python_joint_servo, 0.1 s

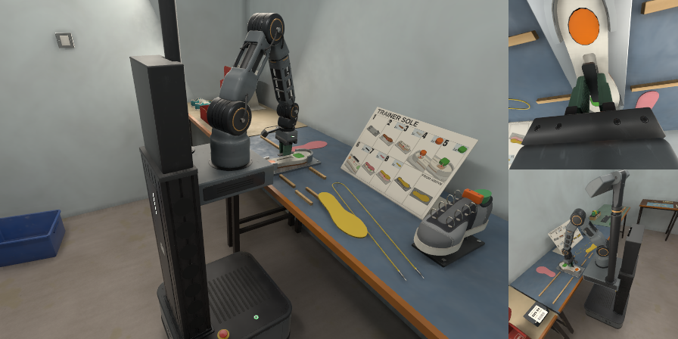R joints -16 28 132 0 20 20, 374 92 73, 0 0 -100, 6 100 0, 17. Torso joints 519. Base. Camera -368 -874 599, 46 76 -45, 86 -51 1
arm.servo_j([-0.285, 0.482, 2.308, 0.005, 0.348, 0.341])
arm.gripper.move(0.017)
torso.move(0.519)
base.move(0.000, 0.000, 0.000)

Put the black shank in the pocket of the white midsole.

arm.servo_j([-0.289, 0.522, 2.307, -0.002, 0.307, 0.349])
arm.gripper.move(0.000)
